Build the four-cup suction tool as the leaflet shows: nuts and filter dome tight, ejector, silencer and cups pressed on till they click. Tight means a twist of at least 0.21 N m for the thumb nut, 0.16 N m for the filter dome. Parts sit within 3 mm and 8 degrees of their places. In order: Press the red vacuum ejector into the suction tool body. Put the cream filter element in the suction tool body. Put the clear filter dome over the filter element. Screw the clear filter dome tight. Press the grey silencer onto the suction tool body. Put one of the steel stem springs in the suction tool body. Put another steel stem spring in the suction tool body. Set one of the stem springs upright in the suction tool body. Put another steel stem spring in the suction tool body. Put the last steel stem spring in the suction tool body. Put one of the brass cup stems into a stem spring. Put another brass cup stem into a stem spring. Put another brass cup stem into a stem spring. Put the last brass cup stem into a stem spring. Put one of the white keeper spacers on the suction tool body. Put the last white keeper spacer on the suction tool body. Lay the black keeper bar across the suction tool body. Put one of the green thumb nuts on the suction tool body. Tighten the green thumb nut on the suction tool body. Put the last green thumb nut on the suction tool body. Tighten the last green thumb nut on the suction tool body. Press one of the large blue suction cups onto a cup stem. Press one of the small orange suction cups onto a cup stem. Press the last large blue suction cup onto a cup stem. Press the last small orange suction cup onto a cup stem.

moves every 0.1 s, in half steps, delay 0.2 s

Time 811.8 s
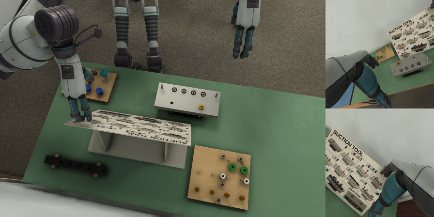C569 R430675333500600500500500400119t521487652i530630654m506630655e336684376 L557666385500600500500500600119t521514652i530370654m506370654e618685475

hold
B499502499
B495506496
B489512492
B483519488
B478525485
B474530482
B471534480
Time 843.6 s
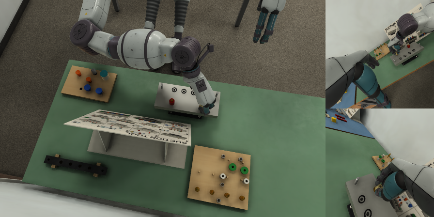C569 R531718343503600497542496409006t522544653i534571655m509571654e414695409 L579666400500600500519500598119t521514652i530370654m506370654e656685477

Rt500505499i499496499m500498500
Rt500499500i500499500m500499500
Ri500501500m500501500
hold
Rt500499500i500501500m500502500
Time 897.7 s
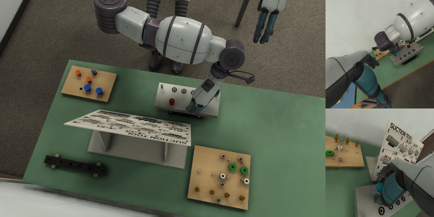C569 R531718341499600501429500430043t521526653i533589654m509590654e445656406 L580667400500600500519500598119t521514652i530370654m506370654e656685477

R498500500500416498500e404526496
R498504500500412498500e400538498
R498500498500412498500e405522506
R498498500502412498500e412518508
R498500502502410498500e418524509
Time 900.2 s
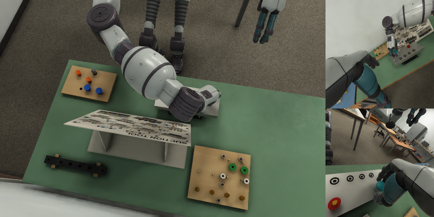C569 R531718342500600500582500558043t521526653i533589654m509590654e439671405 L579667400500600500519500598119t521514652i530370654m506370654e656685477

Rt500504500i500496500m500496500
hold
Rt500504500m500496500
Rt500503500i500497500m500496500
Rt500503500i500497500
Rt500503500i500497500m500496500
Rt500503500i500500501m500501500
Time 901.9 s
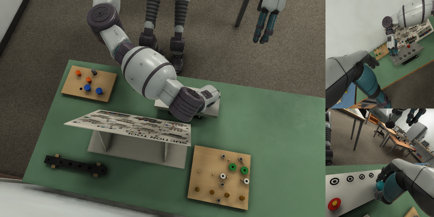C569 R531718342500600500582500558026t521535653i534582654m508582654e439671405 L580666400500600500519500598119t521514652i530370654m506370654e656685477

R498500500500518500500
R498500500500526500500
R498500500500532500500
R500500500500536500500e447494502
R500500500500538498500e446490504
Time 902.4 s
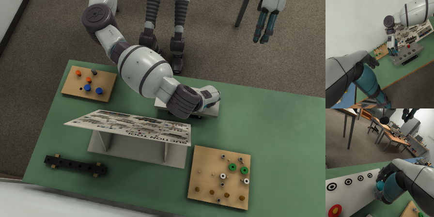C569 R531718342499600500590500543026t521536653i534582654m508581654e432671405 L580666400500600500519500598119t521514652i530370654m506370654e656685477

R500500500500538498500
R500498500500536498500
R500500500500536498500
R500500500500538500500
R500500500500538500500e461474507
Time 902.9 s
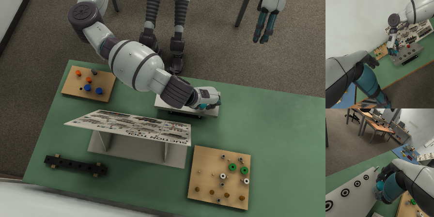C569 R531718342500600500599500513025t521536653i534582654m508581654e421669406 L579667400500600500519500598119t521514652i530370654m506370654e656685477

R502500500498538500500e465468507
R500500500498536498500e469468506
R502500500500536498500e473468509
R500500498500536498500
R500500498500538500500
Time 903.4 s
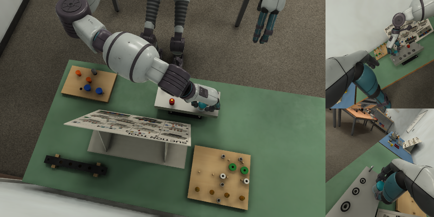C569 R531718342500600500598500480025t521535653i534582654m508580654e413661408 L579666400500600500519500598119t521514652i530370654m506370654e656685477

R502500498500538500500
R502500498500538500500e494448509
R502500498498536500500e498444511
R500500498498532500500e504448509
R502500498498528500500
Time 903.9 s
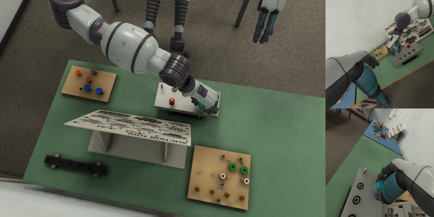C569 R531718342500600501586500450025t521535653i534581654m508580654e410650410 L579667400500600500519500598119t521514652i530370654m506370654e656685477

R502500498500520500500m501495498
R502500498500514500500
hold
hold
hold
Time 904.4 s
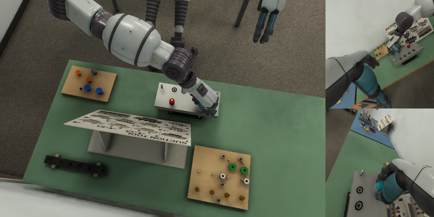C569 R531718342500600501577500436025t521535653i534581654m509580654e411643411 L579666400500600500519500598119t521514652i530370654m506370654e656685476

R502500498498506500500
R502500498498512500500
R502500498500518500500
R502500498500524500500
R502500498500530500500
R502500498498536500500e528454509
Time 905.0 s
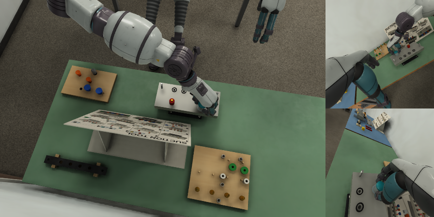C569 R531718342500600500571500429025t521535653i534581654m509580654e413639412 L579666400500600500519500598119t521514652i530370654m506370654e656685476

R502500498500538502500
R502500498500538502500e525480501
R502500498500538502500t503516496e517504495
R502500498498538500500
R502500498498538500500
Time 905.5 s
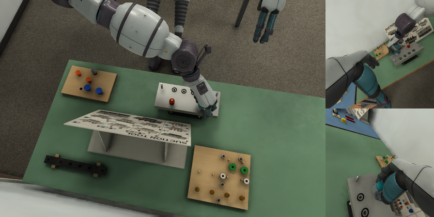C569 R531718342500600501546501411025t520535653i534581654m509580654e418633413 L580666400500600500519500598119t521514652i530370654m506370654e656685477

R502498498498536502500
R502500498498536502500
R501500496500538502500e534502496
R501500496500538502500e527520491
R501500496500538502500e524534487
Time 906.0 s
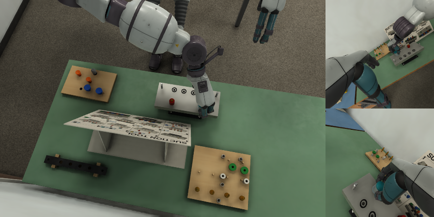C569 R531718342501600500516500401025t521535653i534581654m509580654e424632413 L580666400500600500519500598119t521514652i530370654m506370654e656685477

R502500498498538502500e524540485
R502500498498538502500e526542485
R501500496500538502500e528546485
R501502496500538502500e530546486
R501500496500538502500e532550486
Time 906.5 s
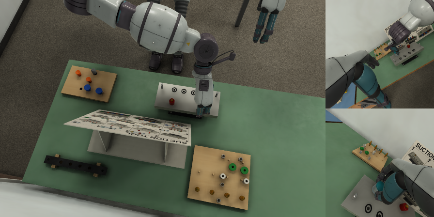C569 R531718342501600500483500401026t520535653i534581654m509580653e430641409 L579666400500600500519500598119t521514652i530370654m506370654e656685477

R501500496500538502500e534550487
R501500496500538502500t505517496m500495499e535552489
R501500496500538502500e537550491
R501500496500538502500
R501500496500538502500
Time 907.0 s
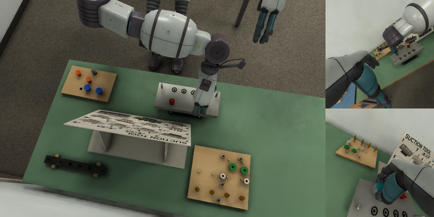C569 R531718342501600500452501412026t520534653i534580654m509580654e437653406 L579666400500600500519500598119t521514652i530370654m506370654e656685477

R501500496500538502500
R499500496500536502500
R501500496500532502500
R501500494500528502500
R501500496500522502500t506518495
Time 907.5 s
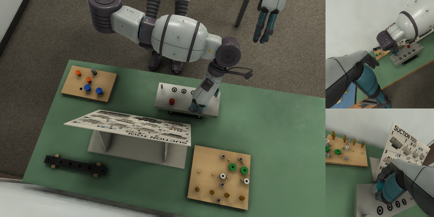C569 R531718342501600500427501431026t520534653i534580654m509580654e446657406 L580666400500600500519500598119t521514652i530370654m506370654e656685477

R499500496500516502500
hold
Rt507517496i498494499m500495498
hold
hold
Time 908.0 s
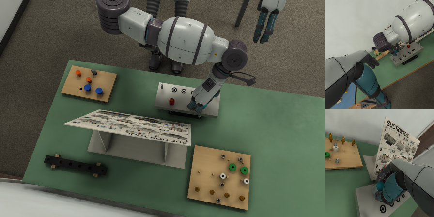C569 R532718342500600500418500442025t520534653i534580654m509580654e450658406 L580666400500600500519500598119t521514652i530370654m506370654e656685477

Rt503509498i499497499m500497499
Rt499500500i501500500m501500500
Rm500501500
Rt500500499i500501500
Rt501500500i500502500m500502500
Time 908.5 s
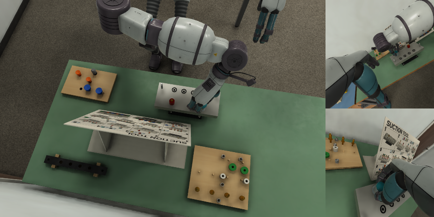C569 R531718342500600500418500442028t519532653i534581655m509580654e450658406 L579666400500600500519500598119t521514652i530370654m506370654e656685476

hold
Rt502497500i500505500m500506500
Rt503495500i500506500m500508500
Rt503494500i500506500m500506500
Rt501497500
hold
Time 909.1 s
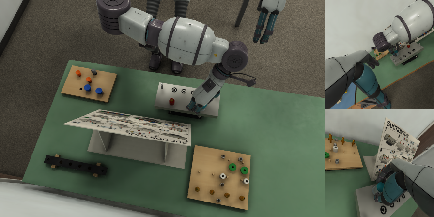C569 R531718341500600500418500442039t521528653i534587654m509588654e451658406 L579666400500600500519500598119t521514652i530370654m506370654e656685476

Rt500501500
hold
R498500498
R496500499500494500500e490494500
R496500499500482500500e478486500
R498498500500466500500
R500498500500450498500
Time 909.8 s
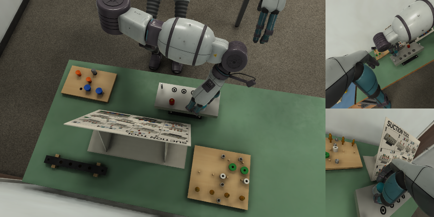C569 R531718341500600500420500440042t522526653i534589655m509589654e449657406 L580666400500600500519500598119t521514652i530370654m506370654e656685477

R498502500500434498500
R498502500502420498500e407518495
R498500500502414500500e402530498
R498500500500412498500e403528502
R500496498500410498500e408518507
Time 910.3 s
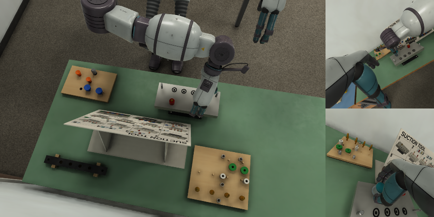C569 R531718341499600501461500408042t522526653i534589655m509589654e431659406 L580667400500600500519500598119t521514652i530370654m506370654e656686476

R500500500500410498500e414522510
R500502500501410496500e425528510
R500500500501412496500e435530510
R498504500501414496500e450540507
R498500498502418498500
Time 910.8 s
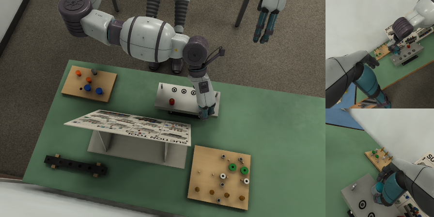C569 R531718341499600500536500407042t522526653i534589655m509589654e412663408 L580666400500600500519500598119t521514652i530370654m506370654e656686477

R497498496502422498500
R500500500502422498500
R500502500502422498500
R502502500502420498500
R502500498502418498500e553540490
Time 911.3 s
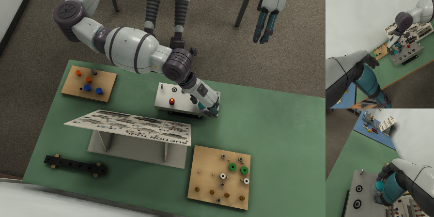C569 R531718342499600499588500452042t522526653i534589655m509589654e410674408 L579666400500600500519500598119t521514652i530370654m506370654e656685477

R502500500504414499500e571518487
R500502500502412502500e585492486
R502500500502418502500e592466489
R502498500502426500500e592446493
R500498500502442500500e581456497
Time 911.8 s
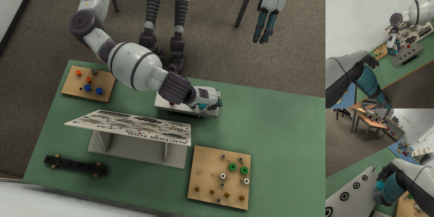C569 R531718341500600499597500523042t522526653i534589655m509589654e426677405 L579666400500600500519500598119t521514652i530370654m506370654e656685477

R500498500500458502500e567476500
R500500500500476502500e543492500
hold
hold
hold
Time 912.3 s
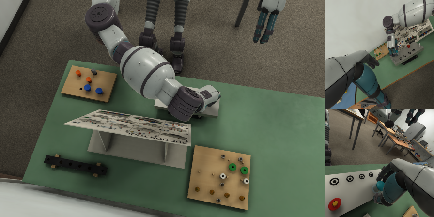C569 R531718341501600500582499558042t522526653i534589655m509589654e439671405 L580667400500600500519500598119t521514652i530370654m506370654e656685477

hold
Rt500503500i500497500m500498500
Rt500505500i500495500m500496500
Rm500496500
Rt500504500i500495500m500496500
Rt499504500i500501500m500496500
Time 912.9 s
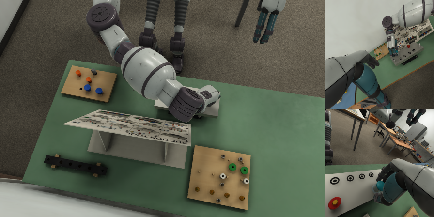C569 R531718341500600500582500558035t522530653i534586655m509586654e439671405 L580666400500600500519500598119t521514652i530370654m506370654e656685477

Rt499504500i500501500m500496500
Rt500504500m500495500
Rt500504500m500501500
Rt500501500
Rt500504499i499496499m500497499
Rt501509498i499494499m500493498
Rt501508498
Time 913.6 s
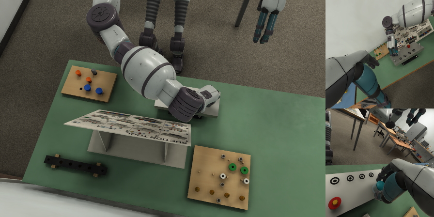C569 R531718341500600500582500558027t521537653i534585655m509582654e439671405 L580666400500600500519500598119t521514652i530370654m506370654e656685477

Rt501509497i499494499m500493498
Rm500494498
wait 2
R500500500500506500500
R500498500500512500500
R500498500500520500500
R500500500500526500500t501511498m500494498
R500500500500532500500t501510498m500495498
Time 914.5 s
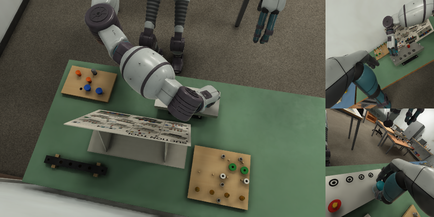C569 R531718341500600500586500552026t521536653i533584655m509582654e436671405 L580667400500600500519500598119t521514652i530370654m506370654e656685477

R500500500500536500500t501511498m500494498
R500500500500540500500t501510498m500495499e444488504
R500500500500540498500m500495498e446484504
R500500500500538498500
R500500498500538498500i500496499
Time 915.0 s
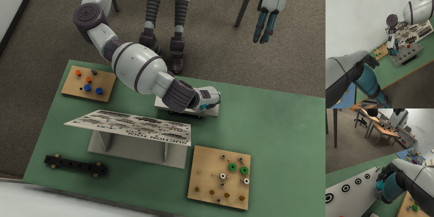C569 R531718342499600500597500523026t521536653i534584655m509581654e424669406 L579666400500600500519500598119t521514652i530370654m506370654e656685477

R500500500500540500500i500495499
R500500500500540498500i499496499m500496499
R500500500500538498500t500510497i499496499e463468509
R500500498498538498500
R502500498498538500500
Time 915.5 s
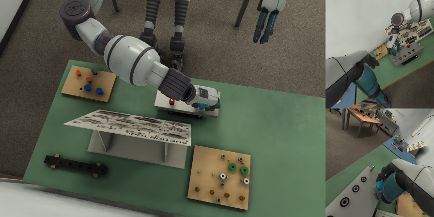C569 R531718342500600501599500489026t521536653i534584655m509581654e414664407 L579666400500600500519500598119t521514652i530370654m506370654e656685477

R502500498500540500500
R502500500500540500500t501512497i499495499m500495499
R500500500500540498500t501514496m500495498e490446510
R500500500498538500500t501516496i499494499
R500500500498538500500m499495498
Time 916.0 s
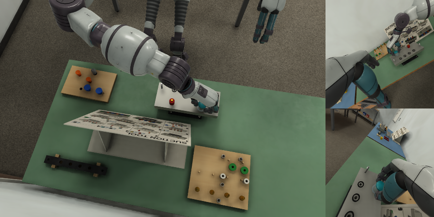C569 R531718342500600501590500456026t521535653i534583654m509580654e410653409 L579666400500600500519500598119t521514652i530370654m506370654e656685477

R502500498500538500500t501514497i499495499
R502500498500540500500t502516496i499495498e514444512
R502500498500540500500e525440512
R504500497498540500500
R504500497498540500500
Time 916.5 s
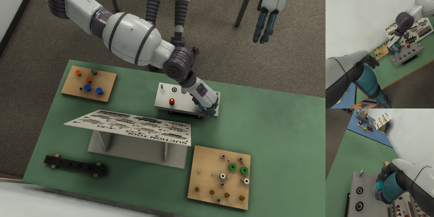C569 R531718342500600501570500429025t520536653i534583654m508580654e413639412 L579666400500600500519500598119t521514652i530370654m506370654e656685477

R503500495498540502500
R501500496500538502500e525482501
R503500495500538500500e519502494
R501500496498540500500t503516495i499495499e522502496
R501500496498540500500t504516496e533488500
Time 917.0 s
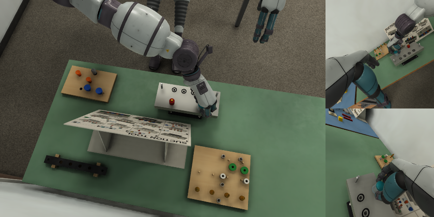C569 R531718342500600501543500410025t520535653i534583654m508579654e418633413 L580666400500600500519500598119t521514652i530370654m506370654e656685477

R503500495498540502500e537486501
R503498493500540502500e533502494
R503500493500540502500e526524489
R503500493500540502500m500497499e524536485
R503500495498540502500e526540485
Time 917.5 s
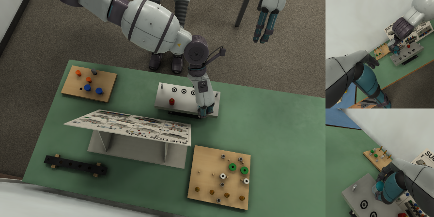C569 R531718342501600501510501400026t520534653i534582654m508579653e425633412 L580666400500600500519500598119t521514652i530370654m506370654e656685477

R503500495498540502500t504518495e528538487
R501502496498540502500t504517495e528542487
R501502496500540502500e530544486
R501500494500540502500t505517496e532550486
R501502494500540502500e534552487 Le500502500
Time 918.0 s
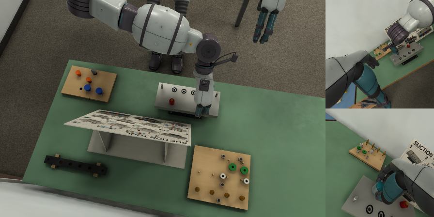C569 R531718342501600500476500403026t519534653i534582654m508579654e430643409 L579666400500600500519500598119t521514652i530370654m506370654e656685477

R501502496500540502500e537552489
R501500494500538502500e539548491
R501500494500534502500e537550491
R501502494500530502500t506518495
R501502494500524502500
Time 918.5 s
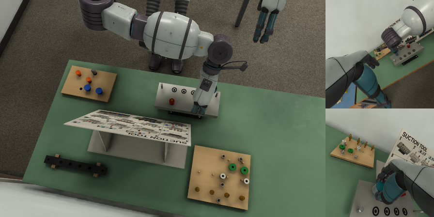C569 R531718342501600500446501416026t519534653i534582654m508579654e438655406 L579666401500600500519500598119t521514652i530370654m506370654e656685477

R501502494500516502500
R499502494500508502500t507518496i499497500
hold
hold
R501502494500508500500
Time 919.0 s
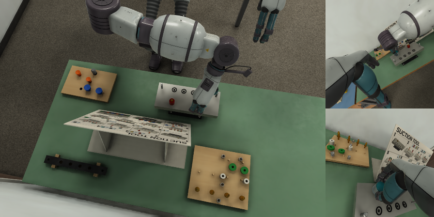C569 R531718342500600500436500423026t519534653i533582654m508579654e442657406 L580666401500600500519500598119t521514652i530370654m506370654e656685476

R499502494500516500500
R501502494500520500500
R501502494502518502500
R499502494502518502500
R499502494500520502500
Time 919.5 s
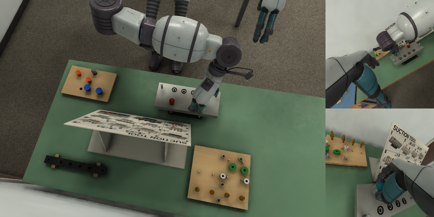C569 R532718342500600500428500431026t519535653i533582654m508579654e445658406 L579666401500600500519500598119t521514652i530370654m506370654e656685476

R499502494500520500500t508518495i500496499
R499502492500518500500
R499502492
R499502492502506502500
hold
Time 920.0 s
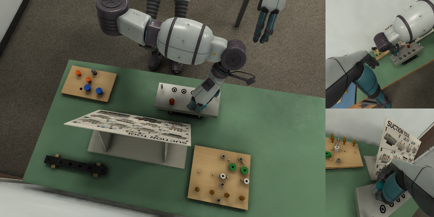C569 R532718342500600499419500442026t519535653i533582654m508579654e450660406 L580666401500600500519500598119t521514652i530370654m506370654e656685476

hold
R499502494500500500500t506513497i499497499m500498499
Rt502504499i500499500m500499500
Rt500499500i500501500m500501500
hold
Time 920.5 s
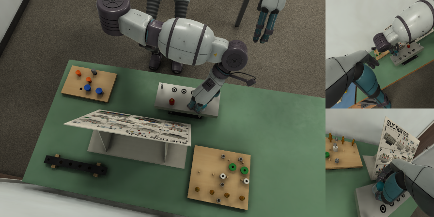C569 R532718342500600500418500442026t519534653i533582654m508580654e450660406 L579666401500600500519500598119t521514652i530370654m506370654e656685476

Rt501500500
Ri500502500m500502500
Rt502499500i500504500m500504500
Rt503494500i500507500m500509500
Ri500505500m501508500
R500500500t503495499i500502500m501505500
